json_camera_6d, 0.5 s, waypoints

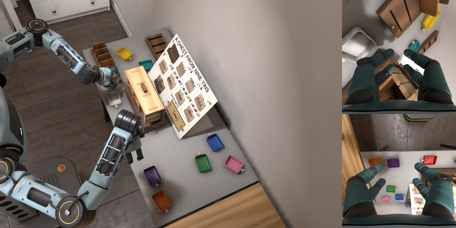R -150 137 1142, -9 50 86, -41 -80 43, 60, tips 19 -38 131, 19 38 131, -19 38 131, -19 -38 131. L -277 -177 1514, 35 -4 93, 14 -98 -10, 18, tips 19 17 131, 19 -17 131, -19 -17 131, -19 17 131. Base. Camera 1352, 8 -51 -86
{"right": {"position": [-0.150, 0.137, 1.142], "rotation": [-0.907, 0.319, -0.277, -0.413, -0.803, 0.429], "gripper": 0.060, "thumb": [0.019, -0.038, 0.131], "index": [0.019, 0.038, 0.131], "middle": [-0.019, 0.038, 0.131], "ring": [-0.019, -0.038, 0.131]}, "left": {"position": [-0.277, -0.177, 1.514], "rotation": [-0.924, -0.169, 0.343, 0.144, -0.985, -0.098], "gripper": 0.018, "thumb": [0.019, 0.017, 0.131], "index": [0.019, -0.017, 0.131], "middle": [-0.019, -0.017, 0.131], "ring": [-0.019, 0.017, 0.131]}, "base": [0.000, 0.000, 0.000]}

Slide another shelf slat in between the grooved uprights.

{"right": {"position": [-0.150, 0.136, 1.142], "rotation": [-0.907, 0.319, -0.276, -0.414, -0.802, 0.431], "gripper": 0.060, "thumb": [0.019, -0.038, 0.131], "index": [0.019, 0.038, 0.131], "middle": [-0.019, 0.038, 0.131], "ring": [-0.019, -0.038, 0.131]}, "left": {"position": [-0.320, -0.269, 1.563], "rotation": [-0.968, 0.238, -0.079, -0.250, -0.907, 0.338], "gripper": 0.018, "thumb": [0.019, 0.017, 0.131], "index": [0.019, -0.017, 0.131], "middle": [-0.019, -0.017, 0.131], "ring": [-0.019, 0.017, 0.131]}, "base": [0.000, 0.000, 0.000]}
